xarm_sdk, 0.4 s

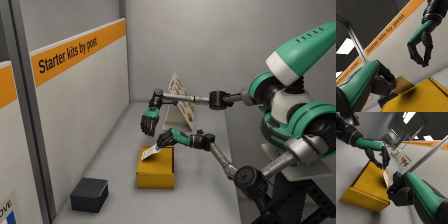R 580 -266 141, 15 35 -92, 27 89 38, 0, tips 15 44 123, 22 51 125, 4 49 124, -12 51 121, -28 53 109. L 549 -145 149, 84 -10 -53, -53 6 -85, 0, tips 15 -41 123, 20 -51 125, 4 -52 125, -12 -46 120, -28 -49 109. Base. Camera 648 1073 809, -10 -92 -38, -99 11 0
right.set_servo_cartesian([580.2, -266.2, 141.1, 157.8, 2.5, 162.3])
right.set_gripper_position(0)
right.move_thumb(14.8, 44.3, 123.0)
right.move_index(22.3, 50.8, 125.4)
right.move_middle(4.0, 48.8, 124.5)
right.move_ring(-12.3, 50.9, 121.5)
right.move_little(-27.7, 52.8, 109.3)
left.set_servo_cartesian([549.4, -145.5, 149.4, -122.3, -0.1, -96.8])
left.set_gripper_position(0)
left.move_thumb(14.5, -40.8, 123.2)
left.move_index(19.6, -50.5, 125.2)
left.move_middle(4.2, -51.6, 125.1)
left.move_ring(-11.6, -45.8, 120.1)
left.move_little(-27.6, -48.8, 109.0)
base.move(0.0, 0.0, 0.0)

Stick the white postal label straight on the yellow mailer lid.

right.set_servo_cartesian([582.8, -250.4, 136.0, 157.8, 2.4, 162.3])
right.move_thumb(17.0, 60.4, 116.0)
right.move_index(19.9, 40.3, 120.7)
right.move_middle(4.7, 45.0, 122.0)
right.move_ring(-12.3, 50.6, 121.9)
left.set_servo_cartesian([532.3, -142.9, 120.9, -122.3, -0.1, -96.8])
left.move_thumb(17.5, -58.4, 116.3)
left.move_index(19.5, -37.6, 119.3)
left.move_middle(4.6, -45.3, 121.8)
left.move_little(-27.6, -48.7, 109.0)
